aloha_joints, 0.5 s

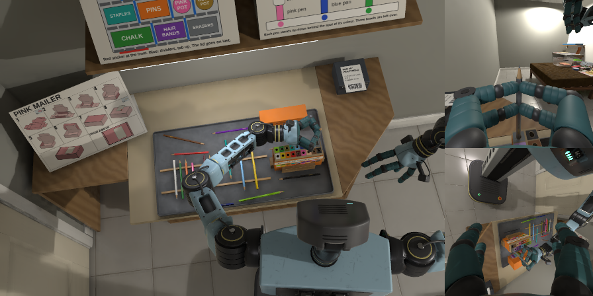R joints 79 77 -55 123 -46 93 134, 319 -188 373, -22 55 -80, -12 80 59, 112, tips 19 -66 131, 19 66 131, -19 66 131, -19 -66 131. L joints 55 34 -77 76 -13 48 160, 514 -30 211, 3 -100 0, -100 -3 0, 0, tips 19 7 108, 19 -7 108, -19 -7 108, -19 7 108. Torso joints 706. Base. Camera -169 115 1729, 38 12 -92, 6 -99 -10
[0.958, 0.594, -1.351, 1.323, -0.224, 0.841, 2.796, 0.00, 0.019, 0.007, 0.108, 0.019, -0.007, 0.108, -0.019, -0.007, 0.108, -0.019, 0.007, 0.108, 1.386, 1.347, -0.967, 2.150, -0.798, 1.622, 2.334, 1.00, 0.019, -0.066, 0.131, 0.019, 0.066, 0.131, -0.019, 0.066, 0.131, -0.019, -0.066, 0.131, 0.706, 0.000, 0.000, 0.000]

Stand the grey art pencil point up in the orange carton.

[0.907, 0.542, -1.355, 1.222, -0.224, 0.878, 2.728, 0.00, 0.019, 0.002, 0.104, 0.019, 0.001, 0.102, -0.019, 0.001, 0.101, -0.019, -0.001, 0.102, 1.386, 1.348, -0.966, 2.151, -0.798, 1.622, 2.334, 1.00, 0.019, -0.066, 0.131, 0.019, 0.066, 0.131, -0.019, 0.066, 0.131, -0.019, -0.066, 0.131, 0.706, 0.000, 0.000, 0.000]
